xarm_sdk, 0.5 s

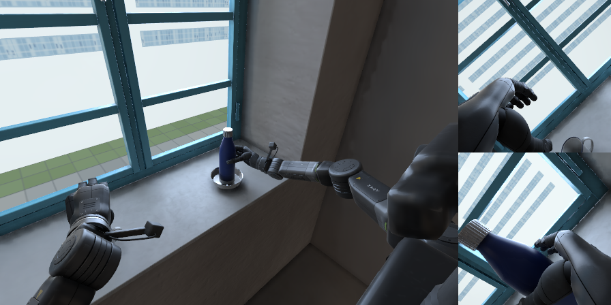R 736 -344 155, 58 82 -2, 82 -58 1, 96, tips 15 -13 123, 21 104 125, 4 106 126, -13 106 122, -28 104 102. L 555 193 310, 62 -11 -78, -74 25 -63, 70, tips 15 -4 124, 21 -89 126, 4 -89 125, -12 -90 122, -28 -92 108. Camera 62 248 726, 63 -56 -53, -65 -76 2
right.set_servo_cartesian([735.6, -343.6, 154.9, 159.1, -88.9, 75.6])
right.set_gripper_position(850)
right.move_thumb(15.3, -12.8, 122.7)
right.move_index(21.4, 103.8, 124.9)
right.move_middle(4.2, 105.7, 125.7)
right.move_ring(-12.8, 106.4, 121.9)
right.move_little(-27.9, 104.0, 102.0)
left.set_servo_cartesian([555.2, 193.2, 310.3, -141.0, 4.2, -105.5])
left.set_gripper_position(617)
left.move_thumb(15.2, -4.3, 124.3)
left.move_index(20.9, -88.9, 125.7)
left.move_middle(3.7, -89.1, 125.4)
left.move_ring(-12.4, -89.6, 121.9)
left.move_little(-27.7, -91.8, 108.3)

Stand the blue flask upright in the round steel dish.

right.set_servo_cartesian([679.3, -405.0, 185.1, 176.7, -83.0, 58.4])
right.move_thumb(15.2, -13.1, 122.6)
right.move_index(21.4, 105.8, 124.2)
right.move_middle(4.3, 106.1, 125.7)
right.move_ring(-12.7, 106.7, 121.9)
right.move_little(-27.9, 104.2, 101.9)
left.set_servo_cartesian([555.2, 192.2, 310.6, -141.1, 4.2, -105.5])
left.set_gripper_position(618)
left.move_thumb(15.6, -4.2, 124.2)
left.move_index(20.9, -89.1, 125.7)
left.move_middle(3.7, -89.3, 125.4)
left.move_ring(-12.4, -89.7, 121.9)
left.move_little(-27.6, -91.8, 108.3)
